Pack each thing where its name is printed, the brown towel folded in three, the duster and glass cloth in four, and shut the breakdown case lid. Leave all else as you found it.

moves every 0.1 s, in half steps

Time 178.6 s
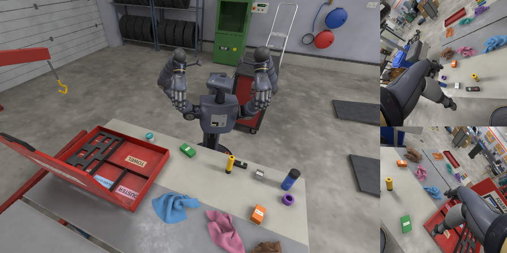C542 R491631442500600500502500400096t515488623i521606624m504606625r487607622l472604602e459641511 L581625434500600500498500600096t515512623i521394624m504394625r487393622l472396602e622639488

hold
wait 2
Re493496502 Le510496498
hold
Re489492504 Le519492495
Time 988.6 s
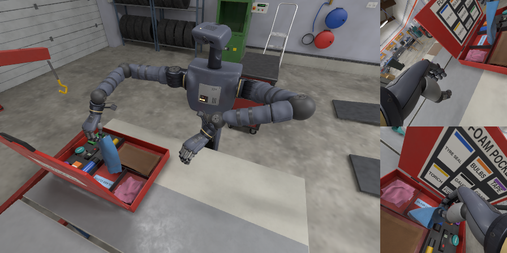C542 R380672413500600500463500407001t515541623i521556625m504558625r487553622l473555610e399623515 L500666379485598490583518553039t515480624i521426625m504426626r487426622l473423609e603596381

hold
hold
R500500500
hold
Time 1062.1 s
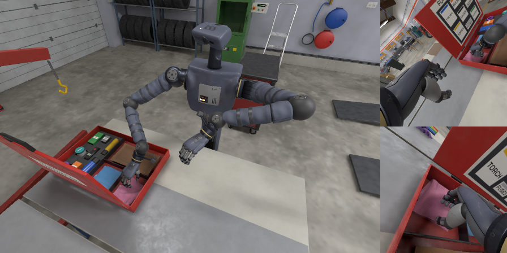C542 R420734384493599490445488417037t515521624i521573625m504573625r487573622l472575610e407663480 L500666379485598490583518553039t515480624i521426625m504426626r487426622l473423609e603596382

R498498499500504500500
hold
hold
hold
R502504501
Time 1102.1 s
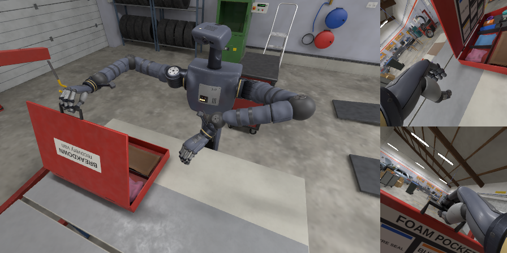C542 R373617403479558422480419445000t516538623i521551624m504548623r488555620l472555610e405617532 L500666378485598491583518553039t515480624i521426625m504426626r487426622l473423609e603596382

R503498505
Ri499491496
hold
R502498504
R504500511503500497500
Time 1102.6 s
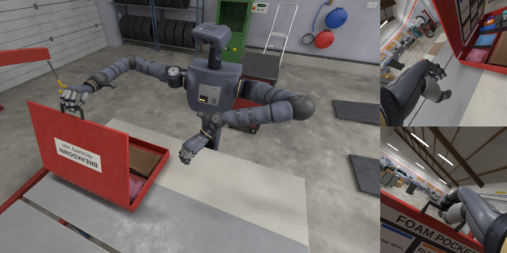C542 R373617404479558422480419445000t516538623i521551624m504548623r488555620l472555610e406617532 L499666378485598491583518553039t515480624i521426625m504426626r487426622l473423609e603596382

R508504519505500497500
R511508527508500496500
R515510535509498495500
R517512539509498495500
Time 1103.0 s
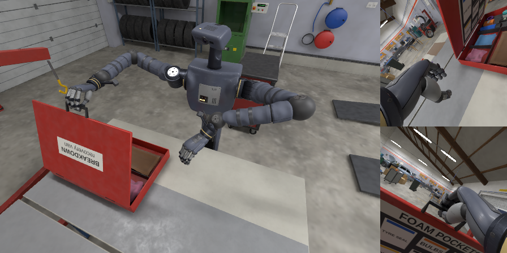C542 R376620410481564425478423440000t516539623i521551624m504548623r488555620l472554610e409610537 L499666378485598491583518553039t515480624i521426625m504426626r487426622l473423609e603596382

R517512539509498495500t501521491
R517512539511498493500m500499499
R517512539511498493500i499492497l502495498
R517512539509498495500m500499500
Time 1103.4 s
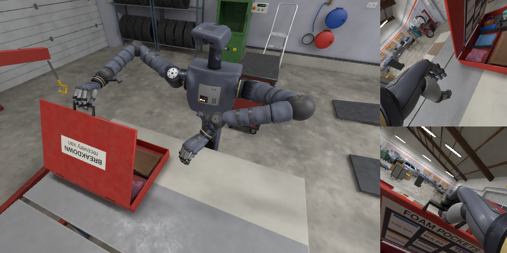C542 R379624418485570430477429434000t516539623i521551624m504548622r488555620l472553610e416599542 L499666378485598491583518553039t515480624i521426625m504426626r487426622l473423609e603596382

R517514539509498495500
R517512539511498493500
R517512539511500493500
R517514539511500496500
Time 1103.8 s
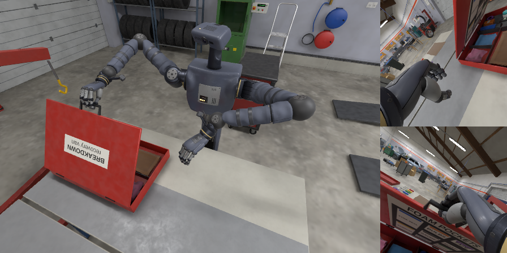C542 R382629425488576436475435428000t516539623i521550624m504547623r488555620l472552609e423589544 L499666378485598491583518553039t515480624i521426625m504426626r487426622l473423609e603596382

R516514541511498496500
R517516542511498493500
R517516539509500495500
R517516539511500496500
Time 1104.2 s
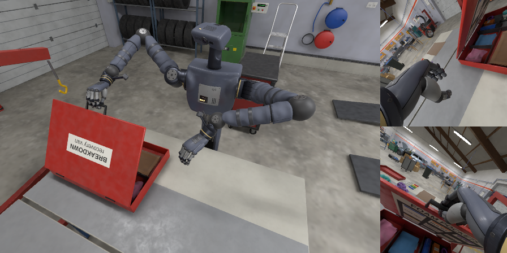C542 R385634433492581441474441423000t515539623i521550624m504547623r488555620l472552609e429582545 L499666378485598491583518553039t515480624i521426625m504426626r487426622l473423609e603596382

R517516539511500496500
R517516539511500496500
R517516539511500496500
R517518539511500496500
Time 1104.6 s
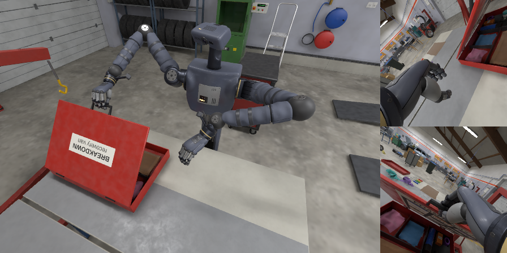C542 R388640440494585448473449419000t515540623i521550624m504547623r488555620l472552609e433576544 L499666378485598491583518553039t515480624i521426625m504426626r487426622l473423609e603596382

R517518539511502496500
R515520538511502496500
R515520538513500497500
R515520538513500497500t502519492
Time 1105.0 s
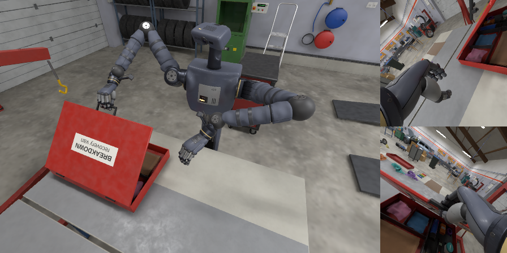C542 R391647446496589456472456415000t515540623i521551624m504547623r488555620l472552609e436572543 L499666378485598491583518553039t515480624i521426625m504426626r487426622l473423609e603596382

R515522535511502496500
R515524535511502496500
R517524537511500496500l501496499
R515524535511500496500
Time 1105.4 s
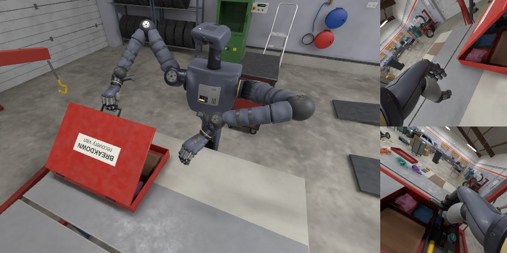C542 R393654452499593462471464411000t515540623i521551625m504548623r488555620l472552609e438570542 L499666378485598491583518553039t515480624i521426625m504426626r487426622l473423609e603596382

R515524533512502494500i499491496
R515526533514502496500l502495498
R515528533513502497500
R515528533511500496500t503520492i499489496m500498499
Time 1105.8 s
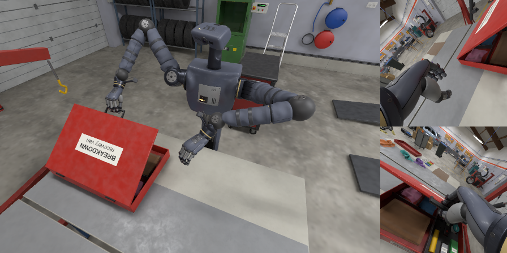C542 R396661458502596471469473409000t515540623i521551624m504548623r488555620l471552609e437568540 L499666378485598491583518553039t515480624i521426625m504426626r487426622l473423609e603596382

R513528531511500496500
R513522526510502498500
R511514522507502498500
R509504515
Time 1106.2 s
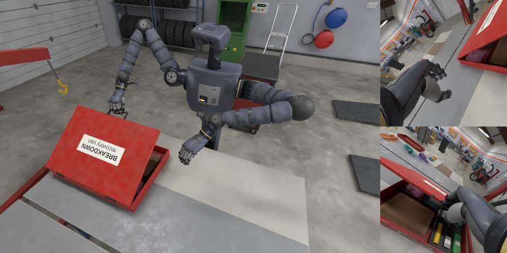C542 R397666461504597476469478407000t516541623i522552625m504547622r488555620l472552609e436568538 L499666378485598491583518553039t515480624i521426625m504426626r487426622l473423609e603596382

R507496511
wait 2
R507500513503502500500
R511508519506504499500
R513520526508504499500
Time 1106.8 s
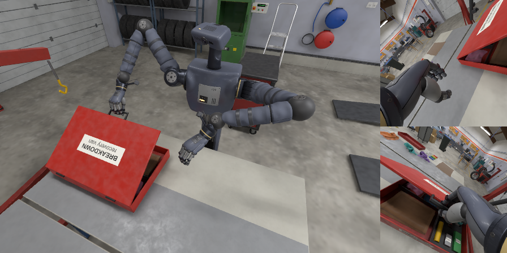C542 R397668462504597478469480407000t516541623i522552625m504547622r488555620l472552609e435568537 L499666378485598491583518553039t515480624i521426625m504426626r487426622l473423609e603596382

R515526530508502499500
R515532533510502498500
R516532531510502498500i497488495l503494498
R515534530510502498500
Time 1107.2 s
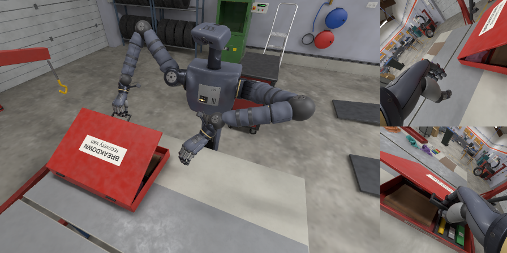C542 R399676467506599485468487406000t516541623i521552625m504547622r488555620l471553610e433570537 L499666378485598491583518553039t515480624i521426625m504426626r487426622l473423609e603596382

R513534528508502499500
R511536527i500486495m500497500l504493497
R511538527
R513538526
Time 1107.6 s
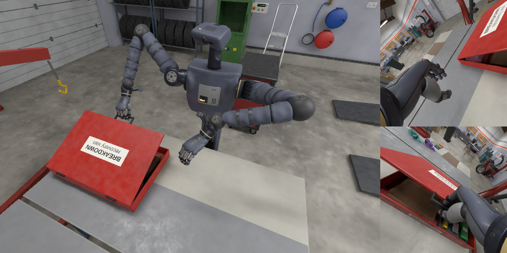C542 R401685471507599488468490406000t515541623i520553626m504546623r488555620l471553610e429577541 L499666378485598491583518553039t515480624i521426625m504426626r487426622l473423609e603596382

R511538524
R511538524
R512540523
R512540523503502500500
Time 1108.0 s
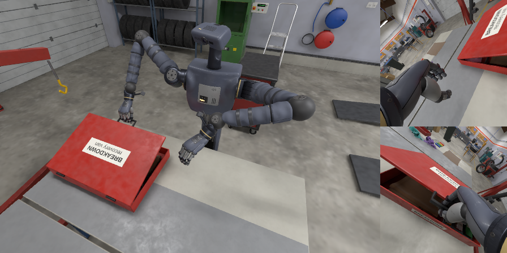C542 R402694474507599488468490406000t516541623i521552626m504546623r488555620l472553610e427586546 L499666378485598491583518553039t515480624i521426625m504426626r487426622l473423609e603596382

R511540522
R509540520
R511538519
R509534518
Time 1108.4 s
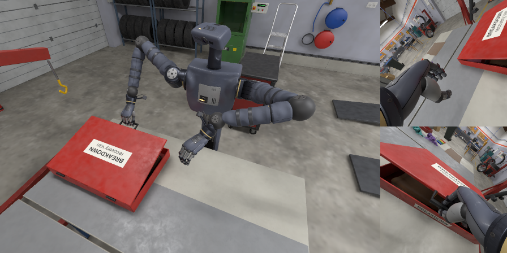C542 R403703476507599488468491406000t516541623i521552626m504546623r488555620l472552609e425595550 L499666378485598491583518553039t515480624i521426625m504426626r487426622l473423609e603596382

R507530516
R509528515
R509526515t502520491i499484493m501497498l503495498
R509526515
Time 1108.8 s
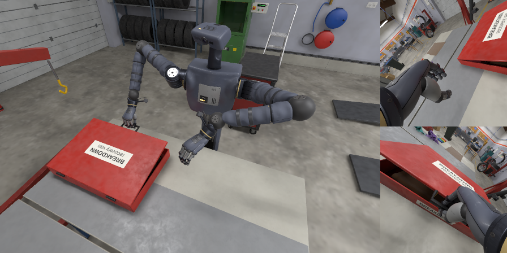C542 R404709477507599488468491406000t516541623i521552626m504546623r488555620l472552609e424602552 L499666378485598491583518553039t515480624i521426625m504426626r487426622l473423609e603596382

R509528515
R510528513
R511526512
R511522512
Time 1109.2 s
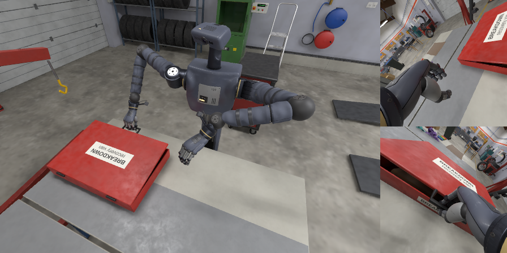C542 R404716478507599488467491406000t518541623i526550625m505545622r488555620l474552609e423609554 L499666378485598491583518553039t515480624i521426625m504426626r487426622l473423609e603596381

R510516510
hold
hold
hold
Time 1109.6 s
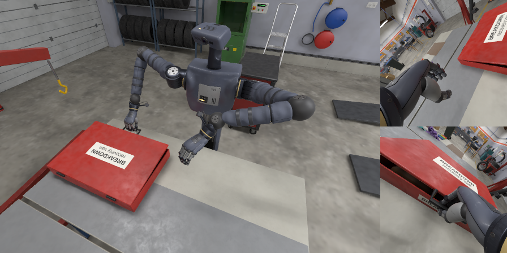C542 R404718478507599488467491406000t518541623i526550625m505545622r488555620l474552609e423611554 L499666378485598491583518553039t515480624i521426625m504426626r487426622l473423609e603596382

R510500510
R510504510t501521491i493485493l502496498
R509508508
R509510508
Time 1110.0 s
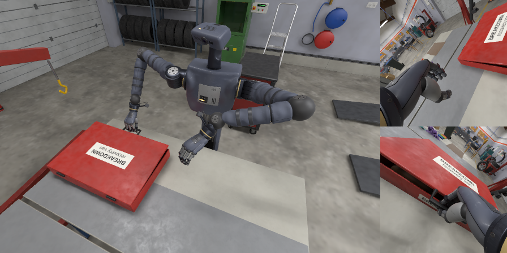C542 R404719478507599488467491406000t518540624i527550625m505544622r488555620l474552609e423612554 L499666378485598491583518553039t515480624i521426625m504426626r487426622l473423609e603596382

R509510508
R509510508t501521491i493484492l502497499
R509510508
R508510506t502521491i495484493
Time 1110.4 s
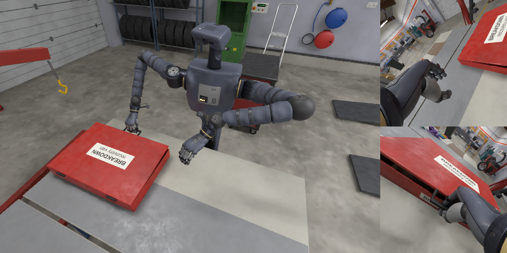C542 R404722478507599488467491406000t516541623i519551625m505544622r488555620l474553609e423615554 L499666378485598491583518553039t515480624i521426625m504426626r487426622l473423609e603596382

R505510507i500486494
R502510507
R503508505t503519492i498484493l501497498
R509506505i493483492
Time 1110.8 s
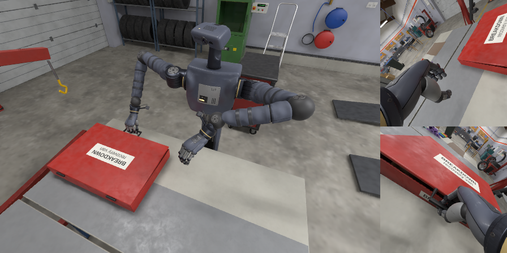C542 R404724479507599488467491406000t519542623i527550625m505544622r488555620l476552608e423617554 L499666378485598491583518553039t515480624i521426625m504426626r487426622l473423609e603596382

R511504506
R509502505
R505504504
R505506504
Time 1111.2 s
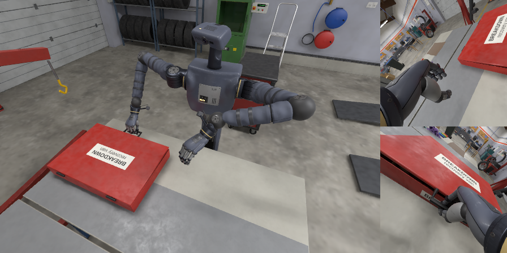C542 R404726479507599488467491406000t517542623i522551626m505544622r488555620l474553608e423618555 L499666378485598491583518553039t515480624i521426625m504426626r487426622l473423609e603596382

R505506504
R503506505
R505504504
R505504504
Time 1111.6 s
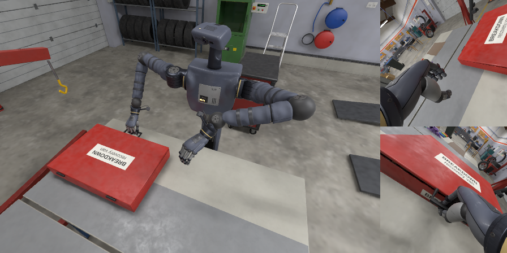C542 R404727479507599488467491406000t517542623i522551626m505544622r488555620l474553608e423619555 L499666378485598491583518553039t515480624i521426625m504426626r487426622l473423609e603596382

R505506504t504518492i497483492l500498499
R505506504
R505504504
R506504505
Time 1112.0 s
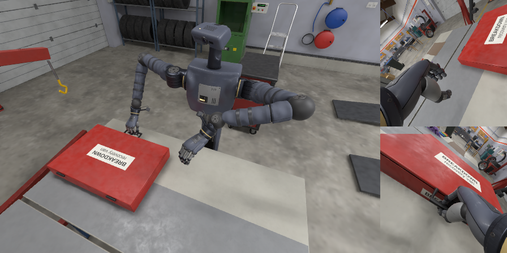C542 R404728479507599488467491406000t518542623i524551625m505544622r488555620l474553608e423621555 L499666378485598491583518553039t515480624i521426625m504426626r487426622l473423609e603596382

R506504505
hold
hold
R502494501500500500500i495482492
hold
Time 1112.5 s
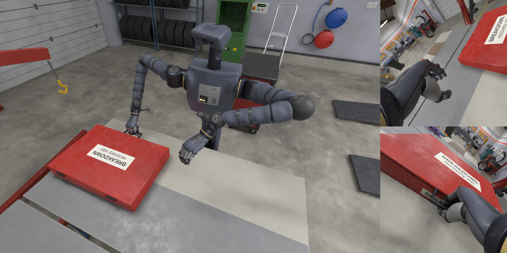C542 R404728479507599488467491406000t518542623i523551625m505544622r488555620l474553608e422621555 L499666378485598491583518553039t515480624i521426625m504426626r487426622l473423609e603596381

hold
Ri499483492
hold
hold
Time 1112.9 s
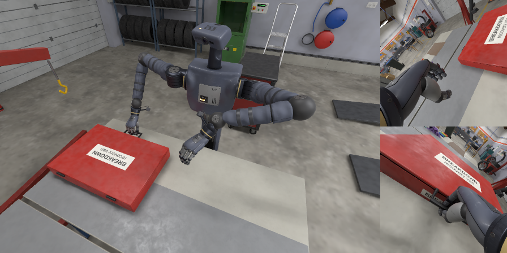C542 R404728479507599488467491406000t516542623i518551625m505543622r488555620l473553608e423621555 L500666378485598491583518553039t515480624i521426625m504426626r487426622l473423609e603596382

R500496500500500500500i502484493l500499500
Rl499499500
Rt502522490i502485494
Rl499499500
R500494500
Ri501484493l499499500
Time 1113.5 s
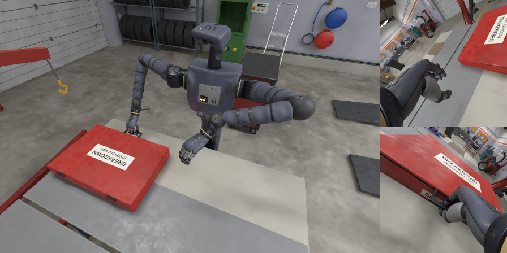C542 R404728479507599488467491406000t516542623i518552626m505544622r488555620l472553609e422621555 L500666379485598490583518553039t515480624i521426625m504426626r487426622l473423609e603596382

R500496500l499498500
hold
R500504500t501515494i502487495l499499500
R503508503t500504499i501497499l500500499
R505510504502500501500t500499500i500501500m500501500r500501500l500501500
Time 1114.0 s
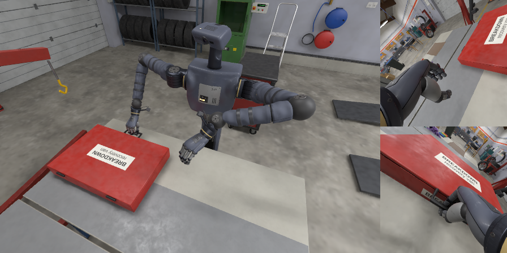C542 R404728479507599488467491406000t516542623i517552626m505544622r488555620l471552609e423622555 L500666379485598490583518553039t515480624i521426625m504426626r487426622l473423609e603596382

Rt500498500i499502500m500503500r500503500l501503500
Rt500496500i499503500m500504501r500504500
Ri500505500m500508502l500506500
Rt499497501i502504500m500509503r500501501l500506500
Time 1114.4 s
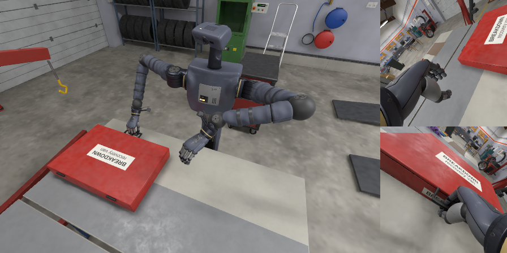C542 R405729479507599488467491406000t517538623i517556626m505548622r488559620l472556609e423622555 L500666379485598490583518553039t515480624i521426625m504426626r487426622l473423609e603596382

Rt499498501m499509502r499499501
Rt499495501i503504500m499509502r499503501l501506500
Rt499494501i502505500m499508501r500504500
R499500502t499495500i502504500m500507501r500504500
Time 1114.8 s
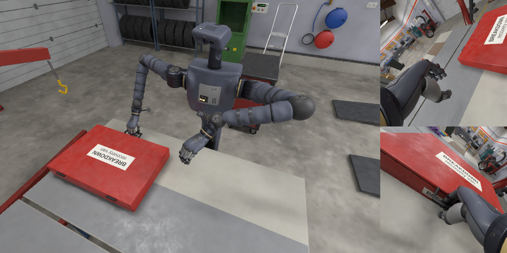C542 R405729479507599488467491406011t515534624i520561626m504558625r487561621l473564609e423622555 L500666379485598490583518553039t515480624i521426625m504426626r487426622l473423609e603596382

Rm500507501
Rm500506501
hold
Rt500496500i500504500m500509501r500504500l500504500
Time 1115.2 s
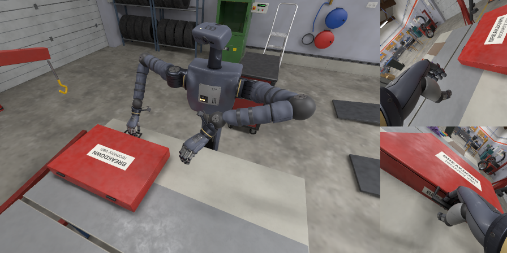C542 R405729480507599488467491406016t515531624i521563626m504561625r488563621l473565609e423622556 L500666379485598490583518553039t515480624i521426625m504426626r487426622l473423609e603596381

R499500494m499510501
Rm499511501
Rm499510501
Rm500510501
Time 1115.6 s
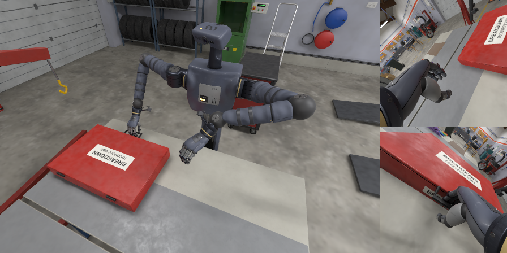C542 R405730481507599488466491406023t515527624i521567626m504565624r487567621l473569609e424623556 L500666379485598490583518553039t515480624i521426625m504426626r487426622l473423609e603596382

hold
Rm500509502
Rm499510502
hold
R498498490m499509502
R498496496
R500492500
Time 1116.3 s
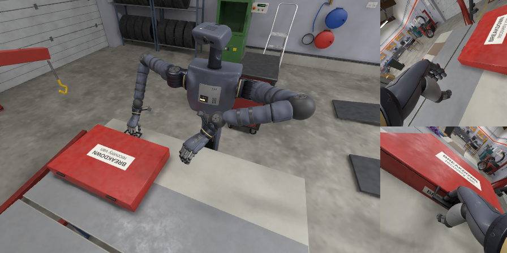C542 R405729481506599488466491406026t515527624i521567626m504569626r487567621l473569609e424622556 L500666379485598490583518553039t515480624i521426625m504426626r487426622l473423609e603596382

R500490500
R500488497
R498484493m500502500
R499482492m501500500
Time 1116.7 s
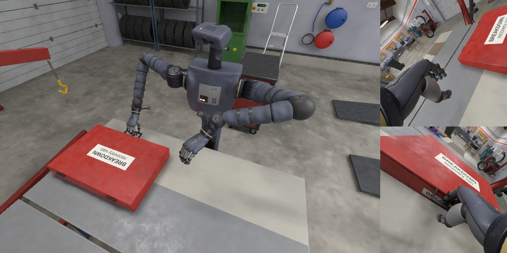C542 R405726480507599488467491406027t515527624i521567626m503572626r487567621l473569609e424619556 L500666379485598490583518553039t515480624i521426625m504426626r487426622l473423609e603596382

R499482492m501499500
R498480493m500498500
R498476496m500498500
R499470502t500498500i500502499r500502500l500502500
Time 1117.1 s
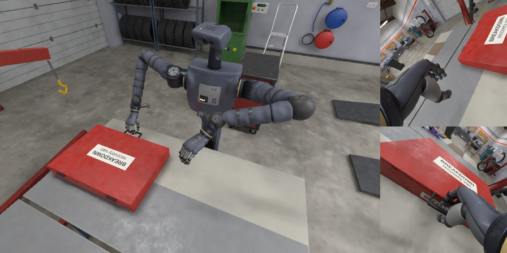C542 R405721479507599488467491406026t515527624i521567626m504570626r487567621l473569609e424615555 L500666378485598490583518553039t515480624i521426625m504426626r487426622l473423609e603596382

R498464506i500502500m500499499
R498460506t500495500i500505500m500503499r500505500l499505500
R498454506t500495500l499505500
R499448507t500495500i500504500m500504500r500505500l500505500
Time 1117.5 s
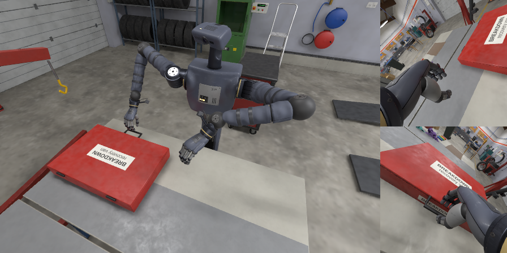C542 R404712481507599488467491406035t515522624i521571625m504572625r487572621l472574609e425605554 L500666379485598490583518553039t515480624i521426625m504426626r487426622l473423609e603596382

R499444507t500494500i500505500m500505500r500505500l500505500
R499444507r500504500l500504500
R499448507t501494500i500506500m500506500r500506500l500506500
R499458504m500504500r500504500l500504500
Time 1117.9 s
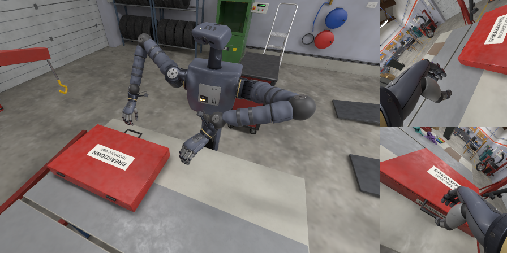C542 R404700482506599488467491406047t515516624i521578625m504578625r487578621l473581609e428591551 L500666379485598490583518553039t515480624i521426625m504426626r487426622l473423609e603596381

R499476502
Rt500499500
hold
hold
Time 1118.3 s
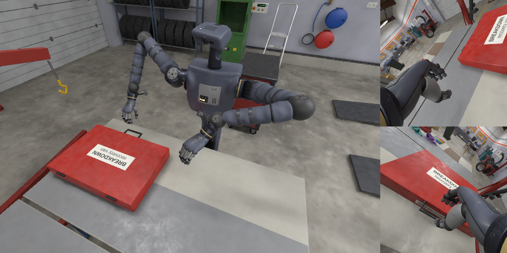C542 R404698482507599488467491406050t515514624i521579625m504579625r487580621l473582609e429588550 L500666379485598490583518553039t515480624i521426625m504426626r487426622l473423609e603596382

hold
hold
hold
hold
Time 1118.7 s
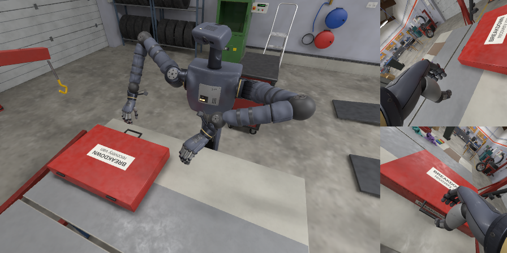C542 R404698482507599488467491406050t515514624i521579625m504579625r487580621l473582609e429588550 L500666379485598490583518553039t515480624i521426625m504426626r487426622l473423609e603596382

hold
hold
hold
hold
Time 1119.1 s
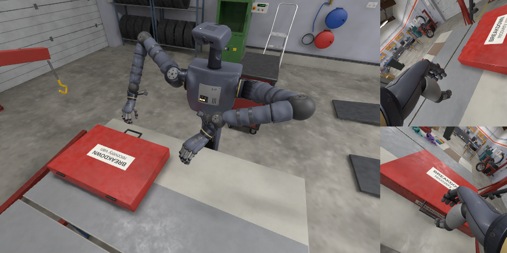C542 R404698482507599488467491406050t515514624i521579625m504579625r487580621l473582609e429588550 L500666379485598490583518553039t515480624i521426625m504426626r487426622l473423609e603596382

done
